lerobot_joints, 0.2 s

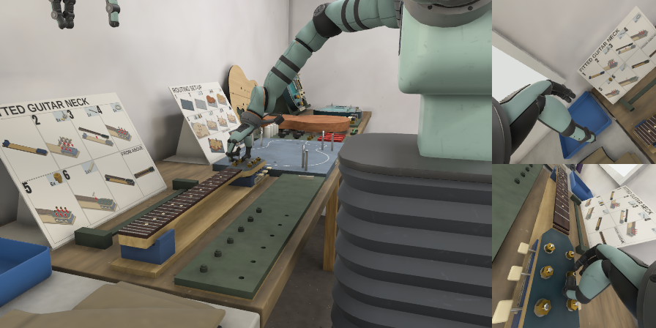R joints 77 61 -125 76 2 28 66, 486 -325 47, 0 0 -100, 55 84 0, 7, tips 14 26 90, 15 53 92, 6 37 62. L joints 77 76 -54 110 101 -94 82, 501 254 389, 0 0 -100, -100 0 0, 70, tips 12 2 105, 18 -80 105, 3 -81 105. Torso joints 386. Base. Camera 77 774 329, 32 -92 -24, -94 -33 0
{"right_j1.pos": 77.5, "right_j2.pos": 61.2, "right_j3.pos": -125.2, "right_j4.pos": 75.6, "right_j5.pos": 1.9, "right_j6.pos": 27.6, "right_j7.pos": 66.1, "right_grip.pos": 8, "right_thumb_x.pos": 14.4, "right_thumb_y.pos": 25.8, "right_thumb_z.pos": 90.4, "right_index_x.pos": 14.7, "right_index_y.pos": 53.4, "right_index_z.pos": 91.6, "right_middle_x.pos": 5.6, "right_middle_y.pos": 36.6, "right_middle_z.pos": 62.0, "left_j1.pos": 77.4, "left_j2.pos": 75.5, "left_j3.pos": -54.2, "left_j4.pos": 110.2, "left_j5.pos": 101.1, "left_j6.pos": -94.2, "left_j7.pos": 81.9, "left_grip.pos": 87, "left_thumb_x.pos": 12.2, "left_thumb_y.pos": 2.0, "left_thumb_z.pos": 104.7, "left_index_x.pos": 17.5, "left_index_y.pos": -80.2, "left_index_z.pos": 105.3, "left_middle_x.pos": 3.4, "left_middle_y.pos": -80.6, "left_middle_z.pos": 105.4, "t1.pos": 385.6, "forward.pos": 0.0, "left.pos": 0.0, "turn_left.pos": 0.0}

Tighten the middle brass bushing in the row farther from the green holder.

{"right_j1.pos": 77.7, "right_j2.pos": 61.2, "right_j3.pos": -125.3, "right_j4.pos": 75.6, "right_j5.pos": 1.9, "right_j6.pos": 27.7, "right_j7.pos": 66.2, "right_grip.pos": 8, "right_thumb_x.pos": 14.3, "right_thumb_y.pos": 25.9, "right_thumb_z.pos": 90.3, "right_index_x.pos": 14.6, "right_index_y.pos": 51.9, "right_index_z.pos": 91.5, "right_middle_x.pos": 5.6, "right_middle_y.pos": 36.6, "right_middle_z.pos": 62.1, "left_j1.pos": 77.5, "left_j2.pos": 75.5, "left_j3.pos": -54.2, "left_j4.pos": 110.1, "left_j5.pos": 101.3, "left_j6.pos": -94.3, "left_j7.pos": 81.8, "left_grip.pos": 87, "left_thumb_x.pos": 12.3, "left_thumb_y.pos": 2.0, "left_thumb_z.pos": 104.8, "left_index_x.pos": 17.5, "left_index_y.pos": -80.3, "left_index_z.pos": 105.3, "left_middle_x.pos": 3.4, "left_middle_y.pos": -80.8, "left_middle_z.pos": 105.4, "t1.pos": 384.9, "forward.pos": 0.0, "left.pos": 0.0, "turn_left.pos": 0.0}
